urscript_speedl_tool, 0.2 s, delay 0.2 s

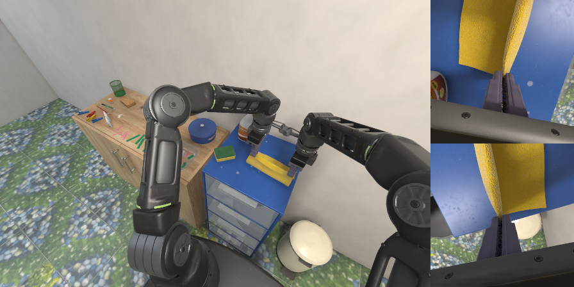R 304 627 398, 0 100 0, 59 0 81, 4. L 170 626 499, 0 100 0, -59 0 -81, 5. Camera 722, 0 75 66, 100 0 0

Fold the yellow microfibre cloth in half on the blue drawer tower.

speedl(in_tool([0.000, -0.003, -0.001, 0.00, 0.00, 0.00]), a=5) # right
rq_move(255) # right
speedl(in_tool([0.000, -0.001, -0.002, 0.00, 0.00, 0.00]), a=5) # left
rq_move(242) # left
